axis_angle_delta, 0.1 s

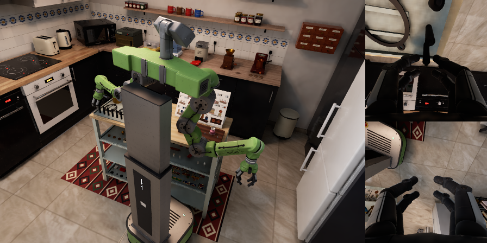R 151 -498 93, -9 -4 -100, 43 -90 0, 31, tips 18 -24 147, 18 23 146, -18 24 147, -18 -24 146. L 136 814 78, -11 27 -96, -93 -36 0, 25, tips 18 21 147, 18 -21 147, -18 -21 147, -18 20 147. Base. Camera -802 -678 1109, 68 46 -58, 59 -81 6

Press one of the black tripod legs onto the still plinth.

right position: 0.0 0.0 0.0; gripper: 3.1; thumb: 0.0 0.0 0.0; index: 0.0 -0.1 0.0; middle: 0.0 0.0 0.0; ring: 0.0 0.0 0.0
left position: 0.0 0.0 -0.1; rotation: 0.92 -0.20 -0.34 0.2; gripper: 2.5; thumb: 0.0 -0.1 0.0; index: 0.0 0.0 0.0; middle: 0.0 0.0 0.0; ring: 0.0 0.0 0.0
base: 0.0 0.0 0.0
